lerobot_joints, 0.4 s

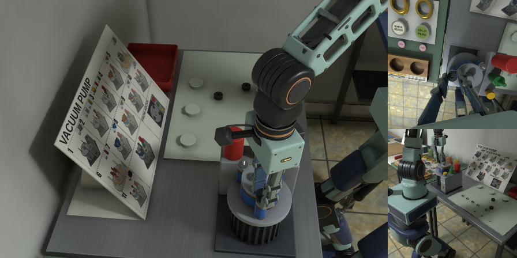R joints -18 19 8 105 -3 56 13, 446 192 207, 0 0 -100, 25 -97 0, 26. Torso joints 351. Base. Camera 602 641 873, -4 -68 -73, -100 9 -2
{"j1.pos": -17.9, "j2.pos": 19.1, "j3.pos": 8.3, "j4.pos": 105.2, "j5.pos": -3.1, "j6.pos": 55.9, "j7.pos": 13.2, "grip.pos": 19, "t1.pos": 351.0, "forward.pos": 0.0, "left.pos": 0.0, "turn_left.pos": 0.0}

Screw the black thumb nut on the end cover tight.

{"j1.pos": -23.0, "j2.pos": 19.0, "j3.pos": 2.2, "j4.pos": 105.2, "j5.pos": -0.8, "j6.pos": 55.8, "j7.pos": 45.5, "grip.pos": 0, "t1.pos": 351.0, "forward.pos": 0.1, "left.pos": 0.0, "turn_left.pos": 0.0}
